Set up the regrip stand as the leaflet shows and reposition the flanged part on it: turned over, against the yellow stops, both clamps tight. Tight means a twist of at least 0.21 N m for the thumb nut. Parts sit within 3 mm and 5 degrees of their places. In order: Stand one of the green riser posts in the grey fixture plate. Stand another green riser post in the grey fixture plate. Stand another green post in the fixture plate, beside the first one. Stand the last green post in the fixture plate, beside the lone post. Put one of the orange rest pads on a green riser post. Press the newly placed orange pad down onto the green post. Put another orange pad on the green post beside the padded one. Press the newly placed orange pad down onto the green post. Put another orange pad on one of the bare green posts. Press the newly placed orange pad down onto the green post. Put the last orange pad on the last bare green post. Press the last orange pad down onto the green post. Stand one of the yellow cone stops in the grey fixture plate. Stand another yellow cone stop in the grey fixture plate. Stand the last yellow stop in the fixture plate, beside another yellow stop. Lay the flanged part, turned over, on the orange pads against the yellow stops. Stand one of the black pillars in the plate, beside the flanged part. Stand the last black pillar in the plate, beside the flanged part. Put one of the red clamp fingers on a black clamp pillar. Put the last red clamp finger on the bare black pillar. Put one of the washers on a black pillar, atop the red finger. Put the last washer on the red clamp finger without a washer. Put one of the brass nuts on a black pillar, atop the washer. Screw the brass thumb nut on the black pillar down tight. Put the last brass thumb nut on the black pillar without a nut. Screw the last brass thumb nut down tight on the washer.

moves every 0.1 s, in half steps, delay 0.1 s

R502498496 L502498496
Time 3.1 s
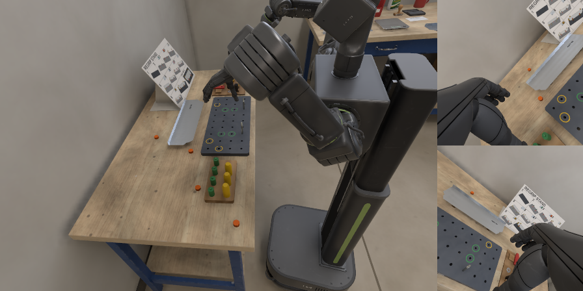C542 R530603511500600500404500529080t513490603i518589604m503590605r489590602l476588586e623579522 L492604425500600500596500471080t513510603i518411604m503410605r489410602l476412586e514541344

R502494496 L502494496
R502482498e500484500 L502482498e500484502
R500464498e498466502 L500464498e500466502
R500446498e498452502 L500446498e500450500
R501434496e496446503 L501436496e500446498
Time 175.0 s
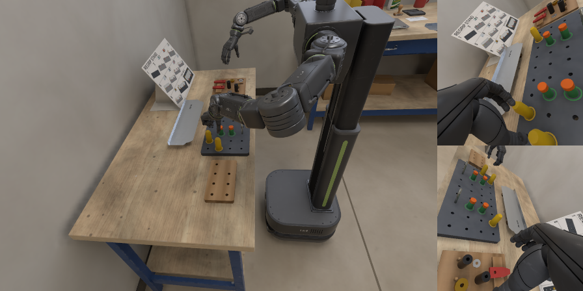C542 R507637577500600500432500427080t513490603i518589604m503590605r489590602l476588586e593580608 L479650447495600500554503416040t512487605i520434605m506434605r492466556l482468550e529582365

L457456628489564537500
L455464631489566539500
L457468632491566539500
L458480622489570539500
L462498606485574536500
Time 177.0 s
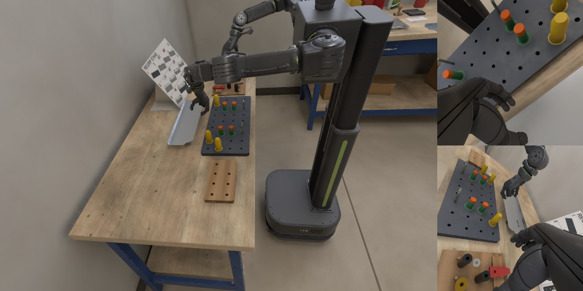C542 R507637577500600500432500427080t513490603i518589604m503590605r489590602l476588586e593580608 L457662495444583507417444504040t512487605i520434605m506434605r492466556l482468550e499586437

hold
hold
hold
L501518496t500497500i500502500m500503500
L501536494500502502500t500495500i500505500m500505500
L501552494t500495500m500505500
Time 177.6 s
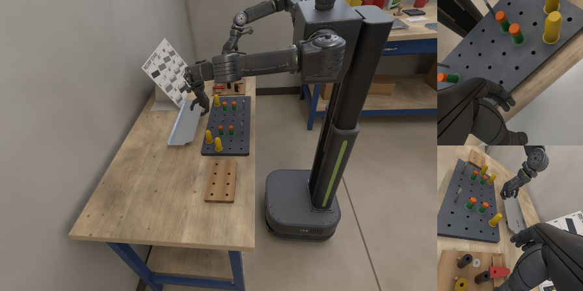C542 R507637577500600500432500427080t513490603i518589604m503590605r489590602l476588586e593580608 L457663495443582507418443510040t512487605i520434605m506435605r492466556l482468550e499586440

L501554496t500495500i500504500m500505500
L499546496501500506500t500499500m500501500
L496536498502500512500t500495499i500502500m500503499r500500499
L494520499505500525500t500498500m500501500r499500500
L492512499506500533500t500497500m500502500
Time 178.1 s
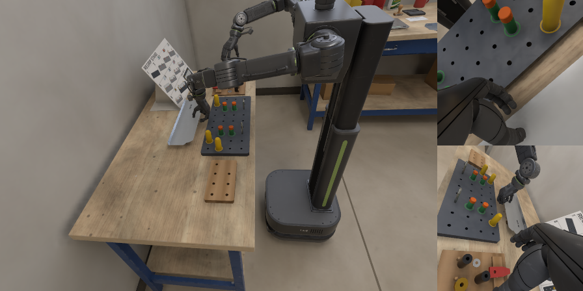C542 R507637577500600500432500427080t513490603i518589604m503590605r489590602l476588586e593580608 L456673495441580507420441511028t513481604i520440605m506441605r492466555l482468550e501593441

L490504499506500535500t501493499i500503500m500504499r500500499l500499499e497496479
L492500499506500531500t500499500i501500500m500501500r501500500l500499500
L494498499503500521500t500502500i500501500m500499500l500500501
L498498500502500512500r500500501
hold
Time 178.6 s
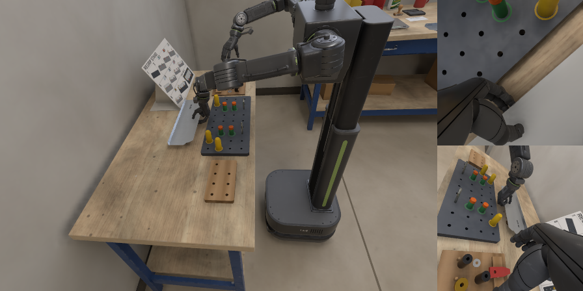C542 R507637577500600500432500427080t513490603i518589604m503590605r489590602l476588586e593580608 L453675495425566510435425509022t513477604i520442605m506443605r492466555l482467550e500592438

hold
hold
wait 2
Lt500497500i500502500m500502500
Lt500495500i500504500m500505500
hold
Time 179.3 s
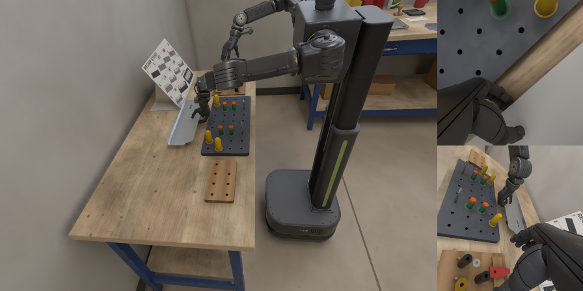C542 R507637577500600500432500427080t513490603i518589604m503590605r489590602l476588586e593580608 L453675495424564510436423508022t513478604i520443605m506443605r492466556l482467550e500592438

Lt500496500i500504500m500505500
Lt500496500i500504500m500505500
Li500504500m500505500
Lt500496500i500504500m500505500
Lt500496500i500504500m500505500
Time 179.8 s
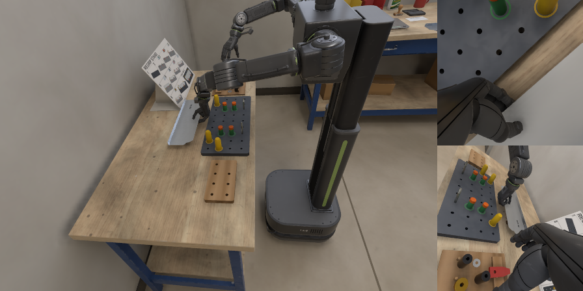C542 R507637577500600500432500427080t513490603i518589604m503590605r489590602l476588586e593580608 L453675495424564510436423508009t513472604i520449605m506451605r492466556l482467550e500592438

Lt500496500i500499500m500505500
Lt500496500i500499500m499500500
Lt500496500m500499499
Lt500496500
Lt500494498i499504499m500506498r500500499l500500499
Lt502482491i498511496m499513494r500500498l500500498
Lt504472483i497516493m498518490r500500497l501500498
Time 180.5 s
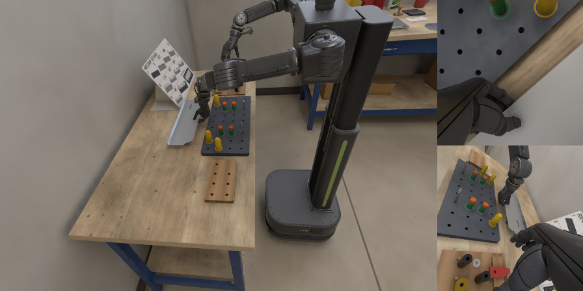C542 R507637577500600500432500427080t513490603i518589604m503590605r489590602l476588586e593580608 L453675495424564510436423508003t513466605i520449605m506452605r492466556l482467550e500592438

Lt504471482i498516493m498518489l501500498
L502494496t504472483i498514494r500500498l501500498
L504478497501500508500r500500498e498492488
L504456497502500518500r500500498l500500498e495482473
L504440497503500527500m499518489r500500498l500500498
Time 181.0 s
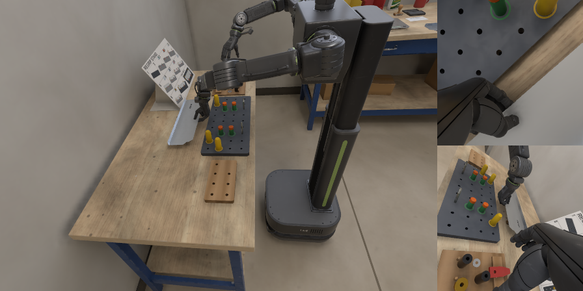C542 R507637577500600500432500427080t513490603i518589604m503590605r489590602l476588586e593580608 L453673495422562510438422508000t512463603i517453604m505455605r492466552l483467547e500591437

L506428499505500525500
L510410499503500510500t505474484r500500498l500499498
L514388500501500494500
L516370498497500479500
L518358498498500471500i500510495r500499499l500499499e502418486
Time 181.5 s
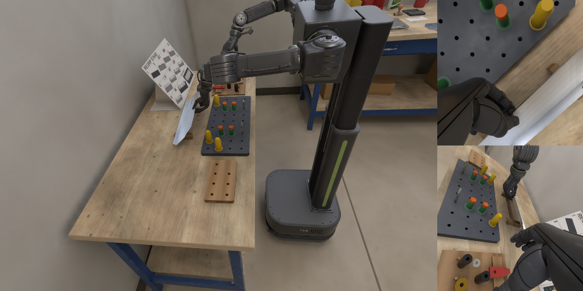C542 R507637577500600500432500427080t513490603i518589604m503590605r489590602l476588586e593580608 L454658495417554511446416507000t513463603i517455603m505455605r492467549l482466544e498583431

L520356499498498469500e505418491
L526362499500492468500e507434493
L526392499512472467500t502471483i500510496m499515491r499499499l500499499e503464490
L522426499522452469500
L516450498530436470500
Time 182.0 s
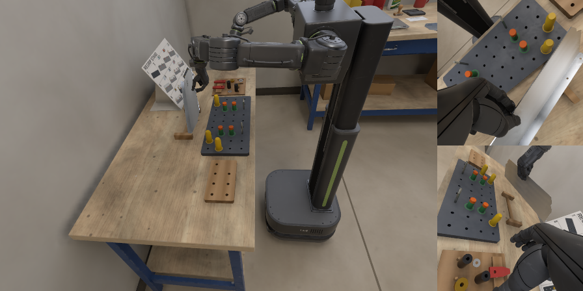C542 R507637577500600500432500427080t513490603i518589604m503590605r489590602l476588586e593580608 L459631495431572506428431500000t514464603i519454604m505456605r492465548l482465543e499569428

L514460498534428470500
L516464498536424470500i498509496m498516489r500499499
L518466498536424470500
L521466497536424470500e504504454
L521468495536424470500e504504452
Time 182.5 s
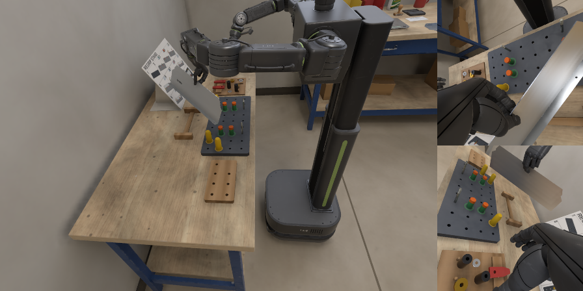C542 R507637577500600500432500427080t513490603i518589604m503590605r489590602l476588586e593580608 L463624494448585493429453448000t515463603i519454604m506456605r491464547l482465543e499570422

L521470495536426470500t500472483e507502448
L521472493536426468500e509506443
L521474493536426468500e512506441
L521478493536426470500e514508439
L521486493539426479500e519502434
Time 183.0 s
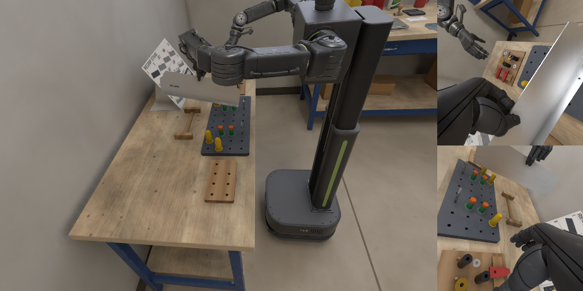C542 R507637577500600500432500427080t513490603i518589604m503590605r489590602l476588586e593580608 L467619494472596495461484409000t514463603i519454604m506457604r491464547l482465543e500570410

L519492490540426487500e523496430
L519498490542424499500m498515491
L521500491543426510500
L527504493542428516500
L529506496544430520500
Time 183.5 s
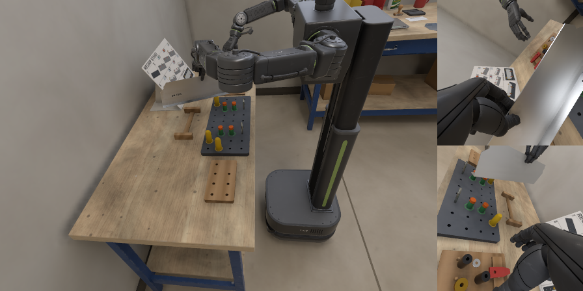C542 R507637577500600500432500427080t513490603i518589604m503590605r489590602l476588586e593580608 L470619493475597507509510401000t514463603i519454604m505457605r491464547l482465543e505569397

L527508497546428520500
L522508499546426522500
L518508498548424522500t499473483i499512495
L518508498546426522500
L516504498536440519500
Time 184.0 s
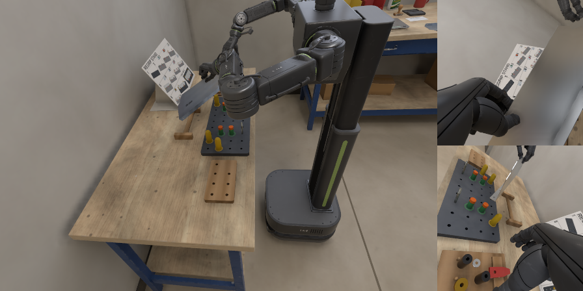C542 R507637577500600500432500427080t513490603i518589604m503590605r489590602l476588586e593580608 L474622493454587518554543428000t514463603i520453604m505457605r491464547l482465543e507586392

L512502498524458513500i497511496
L508500497515472510500
L508500499511478507500
L518496516513486508500e520594533
L515496512511486506500e569680543
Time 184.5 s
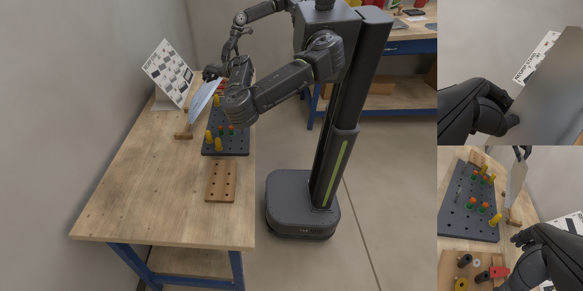C542 R507637577500600500432500427080t513490603i518589604m503590605r489590602l476588586e593580608 L475622493443580517566557451000t514463603i521453605m505457605r491464547l482465543e507599398

L507502495509482505500e603708548
L497508479509476505500e607676546
L501510480515466508500e618654570
L508512487524452513500t499474484i497511495m498516489e638646605
L527520491527448522500e656630603
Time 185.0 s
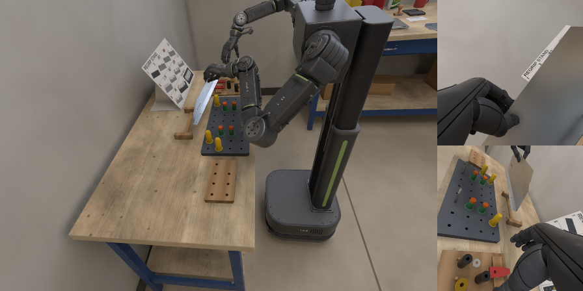C542 R507637577500600500432500427080t513490603i518589604m503590605r489590602l476588586e593580608 L477622493437576516570564468000t513463603i521453605m505456605r491464547l482465543e523632407

L555532493524460533500e663602564
L582538492518476547500e663572517
L598540493511490554500e653550484
L603540495509498556500
L601540499505502553500
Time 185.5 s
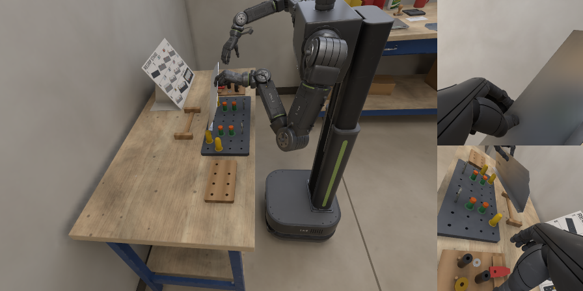C542 R507637577500600500432500427080t513490603i518589604m503590605r489590602l476588586e593580608 L488629491417555510555584494000t513463603i520453605m506456605r491464547l482465543e555653418

L582532503504502543500
L552520505
L526508503502502514500
hold
hold
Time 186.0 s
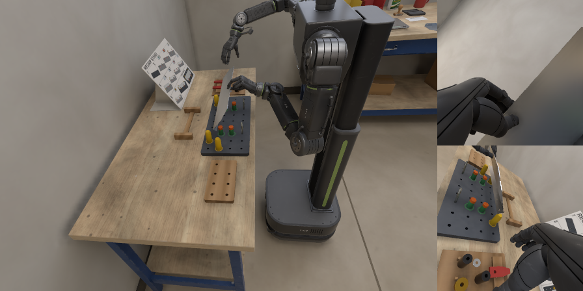C542 R507637577500600500432500427080t513490603i518589604m503590605r489590602l476588586e593581608 L500633492407535511535594496000t512463603i520454605m506456605r491464547l482465543e566654413

hold
L502520498497498510500
L500544500491494519500e504500502
L498566500488492529500e517504512
L498574500486490530500t501474485m498517488e525506521
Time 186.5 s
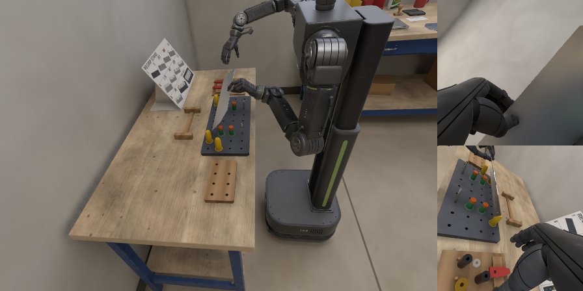C542 R507637577500600500432500427080t513490603i518589604m503590605r489590602l476588586e593580608 L500637492405529509529596494000t512463603i520454604m506456605r491464547l482465543e566654412

L500576500489492525500e531508526
L502572500e529506526
L502568498e519504521
L506562499
L514552498504496497500
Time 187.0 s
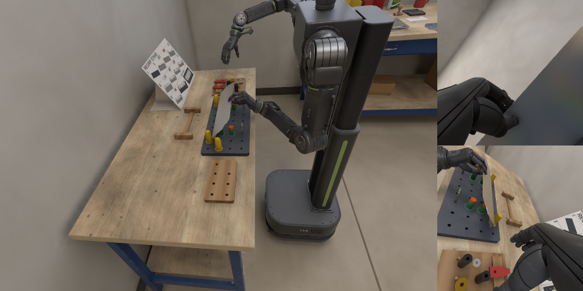C542 R507637577500600500432500427080t513490603i518589604m503590605r489590602l476588586e593580608 L499651492401517503516598489000t512463603i520454604m504456605r491464547l482465543e572655417

L523544497507492493500e531504526
L527542495511492489500e546504530
L527542495512492487500
L523544495512494485500
L519544496512496487500e529500522
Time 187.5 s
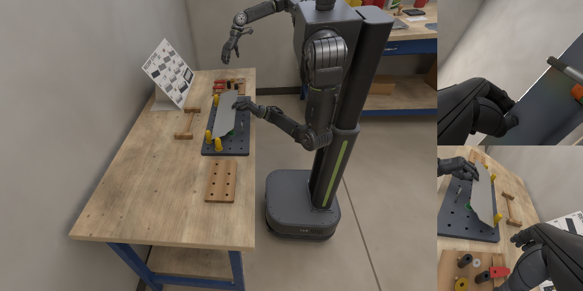C542 R507637577500600500432500427080t513490603i518589604m503590605r489590602l476588586e593581608 L503662492402522500522597495000t512463603i519455604m504456605r491464547l482465543e577656421

L513532496507498491500e522498517
hold
L504506497502500496500t503472483i498507496
hold
L502500498
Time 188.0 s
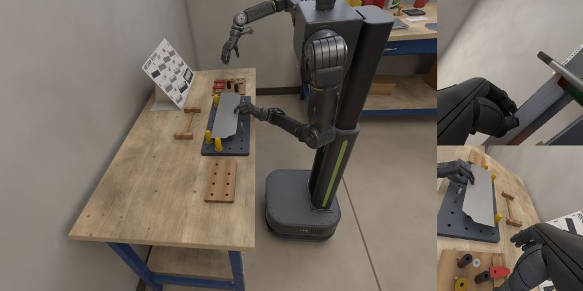C542 R507637577500600500432500427080t513490603i518589604m503590605r489590602l476588586e593580608 L505667491404527500527596500000t512464603i519456603m504456605r491464547l482465543e581656424

hold
Lt501477487i500505498m499515491
L499500496500498500500t501480490i500503499m500513492
L497500494500496500500t500483492i500501500m499512493
L495502493t500485493i501500500m499511494
L493502493500496498500t499486494
L491502491500494498500t499487494m498510494
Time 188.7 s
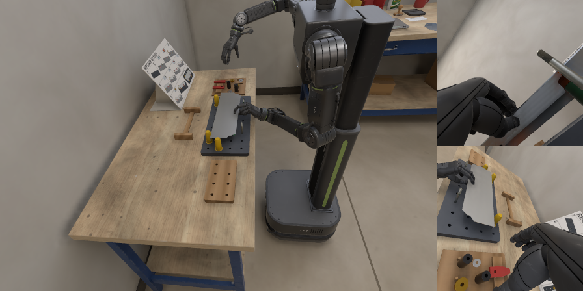C542 R507637577500600500432500427080t513490603i518589604m503590605r489590602l476588586e593581608 L504668491404527499527596500000t512465603i519455604m506455605r491464547l482465543e581656424

L491502491t500488495i499500500m502510495
Lt502489495i499500500
Lt501489496
Lt500490496
hold
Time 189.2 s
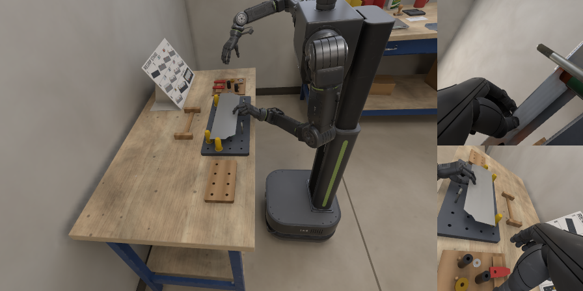C542 R507637577500600500432500427080t513490603i518589604m503590605r489590602l476588586e593581608 L503668490404527496527596501000t512464603i519453604m505454605r491464547l482465543e581656425

hold
L496502498
L494502497500498500500
L492504497500496500500
L490504497e506502515
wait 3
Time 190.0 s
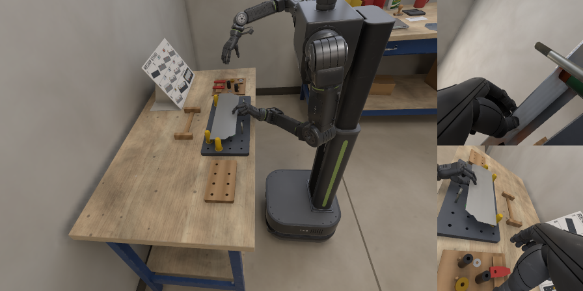C542 R507637577500600500432500427080t513490603i518589604m503590605r489590602l476588586e592581608 L503668490404527494527596501000t512464603i519453604m505454605r491464547l482465543e582656427

hold
hold
Rr500499500
Ri501500500m501500500r500483501l501493503
Ri502500500r501456489l503469505
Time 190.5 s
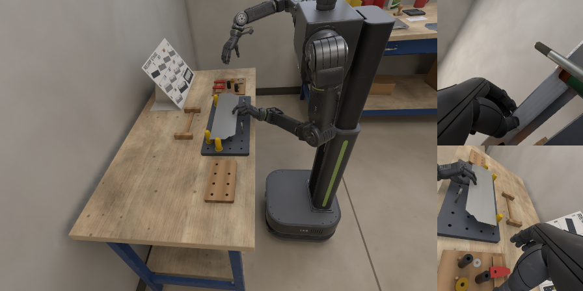C542 R507637577500600500432500427080t513490603i518589604m503590605r489590602l476588586e593581608 L503668490404527494527596501000t512464603i519453604m505454605r491464547l482465543e582656427

Rm502500500r502447464l506449488
Rr502465456l505455464
Rr501488467l505478461
Rl501497477
Rr500500496l500501493
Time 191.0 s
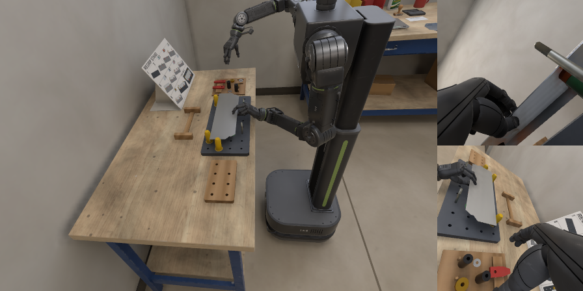C542 R507637577500600500432500427080t513489603i520589604m505590605r492534559l483532554e593581608 L503668490404527494527596501000t512464603i519453604m505454605r491464547l482465543e582656427

R499504496500496500500t500502501i500494501m500497500r500500498l500500497 Lt500493498m499508497
R502528482500478500500t500508501i500489501m500492500 Lt500498499m500503499
R504558468500456500500t500511501i500486501m500488500l500500499 Lt500501500i500499500m500499500
R508586455500436500500t500512500i500488500m500488500 Lt500501500i500498500m500499500
R509602447502424500500t500512500i500489500m500488500 Lt500502500i500498500m500498500
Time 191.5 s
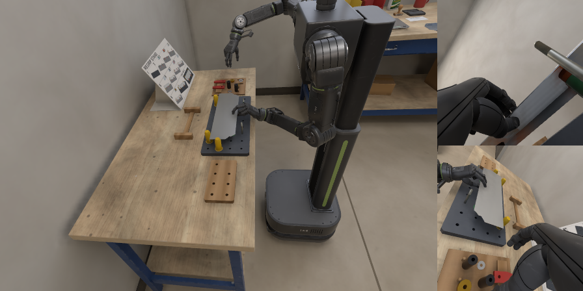C542 R508643574500600500443500418067t513499605i520576606m505580605r492533556l482533550e591584608 L502668490404527494527596501000t512465603i519452604m505452605r491464547l482465543e582656427

R509600447502424500500t500512500i500491500m500488500 Lt500503500i500498500m500498500
R510588451502432500500t500507500i500495500m500493500 Lt500507500i500494500m500494499r500501501l500501501
R509558465500454500500t500505500i500497500m500495500 L500500498t500510501i500490501m500491500r500502503
Rm500499500 L504500499i500492501r500501505l500502504
Rt500512499i500493499m500494499r500500498l500500499 L523498495t501506501i500497501m500497501l500501503
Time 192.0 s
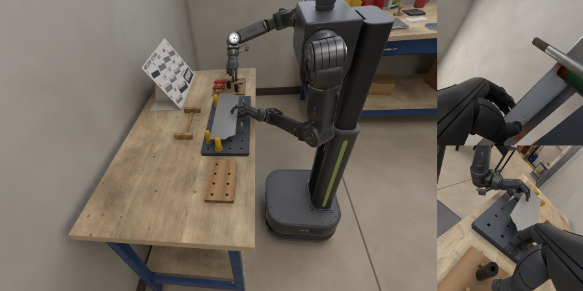C542 R509660565500600500485500401042t513511604i520566606m505567605r492534556l482533550e580601605 L502669490404528494528596501017t512473604i520443605m505444605r491466549l481466544e582656427

Rt499500500i500499500m500499500r500500499l501500500 L543496494i500502500r500500502l501501505e537494497
Rt500509499i500496499m500494499l500500499 L551480493i500502500m500501500r500500502e555492495
Rt500497500i500503500m500501500r500500501l500500501 L545460492t500501500e556490491
L530428488r500500502
L513402477r500500502l500500501
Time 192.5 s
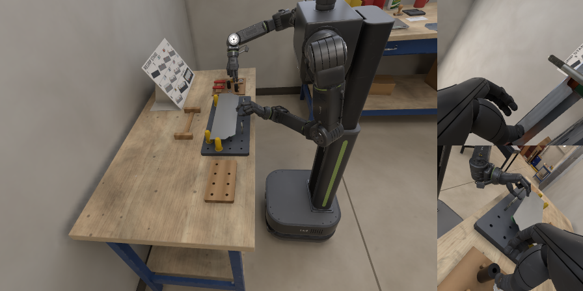C542 R509661565500600500487500401030t513519604i520562605m505562605r492533555l482533550e580602604 L509666489404528495528596501021t513477604i520443605m505443605r491466553l482467549e589655426

L501404448501502496500e522490438
L493422412501506494500e520484410
L491450384499508490500r500500501e517474383
L489470369499510490500e515464373
L488482363499508490500
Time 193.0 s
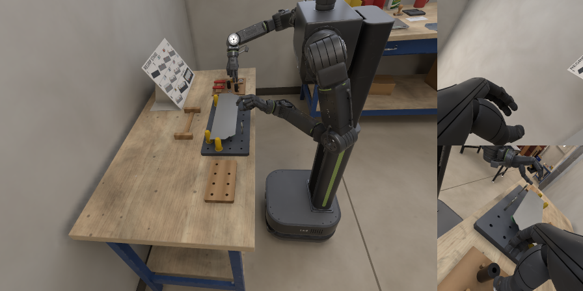C542 R509661565500600500487500401037t513515604i520564605m505564605r492533556l482533551e580602604 L509650475406533498533594500022t513478604i520443605m505443605r492466555l482467550e595652412

L486486361501508490500
L486488361500508488500
L486488359500508488500
L488488359500508488500
L488488359500508488500
